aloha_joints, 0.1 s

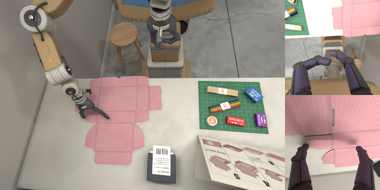R joints 79 42 -112 69 -36 -3 30, 530 -365 823, 37 11 -92, -1 99 12, 126, tips 0 -74 146, 0 74 146. L joints 125 -9 -97 98 -72 32 -69, 284 -4 1089, 0 0 -100, 0 -100 0, 0, tips 0 0 146, 0 -11 108. Torso joints 553. Base. Camera 659 20 1573, -33 -16 -93, -8 99 -15
[2.185, -0.158, -1.693, 1.719, -1.250, 0.553, -1.211, 0.00, 0.000, 0.000, 0.146, 0.000, -0.011, 0.108, 1.380, 0.731, -1.958, 1.204, -0.637, -0.056, 0.522, 1.00, 0.000, -0.074, 0.146, 0.000, 0.074, 0.146, 0.553, 0.000, 0.000, 0.000]

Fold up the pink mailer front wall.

[2.185, -0.158, -1.693, 1.719, -1.250, 0.553, -1.211, 0.00, 0.000, 0.000, 0.146, 0.000, -0.011, 0.109, 1.375, 0.733, -1.948, 1.253, -0.643, -0.093, 0.548, 1.00, 0.000, -0.073, 0.147, 0.000, 0.074, 0.147, 0.553, 0.000, 0.000, 0.000]
